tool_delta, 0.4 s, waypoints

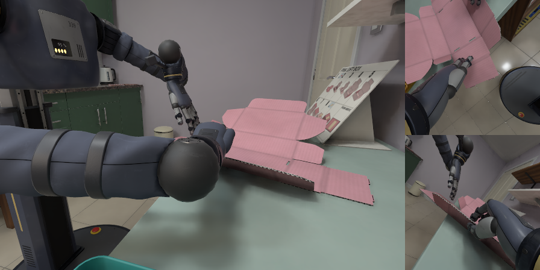R 18 170 427, 16 72 68, 16 -70 70, 5, tips 17 44 122, 19 57 125, 5 70 127, -12 71 121, -27 88 110. L -112 145 672, -43 88 20, -80 -48 37, 30, tips 56 -104 75, 26 -143 97, 4 -154 102, -17 -145 97, -40 -123 85. Base. Camera 1011, 0 27 96, 100 -1 0

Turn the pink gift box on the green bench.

R500500501500500500495t500520489i500484494m500500500r500500500l500500500 L456508507501500501501t500500500i500500500m500500500r500501501l500500500 B500500500
